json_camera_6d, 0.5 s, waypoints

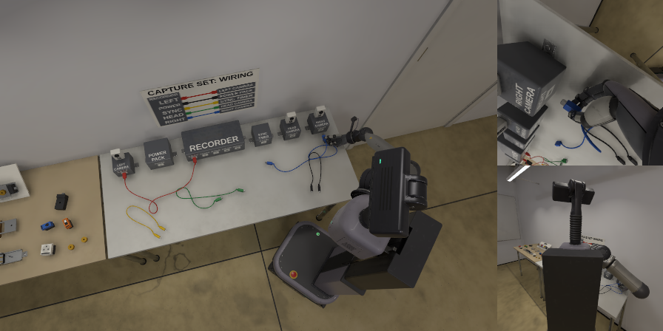R 398 -139 1649, -99 -8 11, 7 38 92, 7, tips 12 30 104, 19 50 105, 5 50 105, -8 37 47. Base. Camera 1514, 1 -38 -93
{"arm": {"position": [0.398, -0.139, 1.649], "rotation": [0.118, -0.921, 0.372, 0.069, 0.382, 0.922], "gripper": 0.007, "thumb": [0.012, 0.030, 0.104], "index": [0.019, 0.050, 0.105], "middle": [0.005, 0.050, 0.105], "ring": [-0.008, 0.037, 0.047]}, "base": [0.000, 0.000, 0.000]}

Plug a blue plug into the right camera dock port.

{"arm": {"position": [0.391, -0.157, 1.659], "rotation": [0.130, -0.925, 0.358, 0.073, 0.369, 0.926], "gripper": 0.000, "thumb": [0.013, 0.040, 0.101], "index": [0.018, 0.045, 0.103], "middle": [0.005, 0.046, 0.103], "ring": [-0.008, 0.037, 0.047]}, "base": [0.000, 0.000, 0.000]}
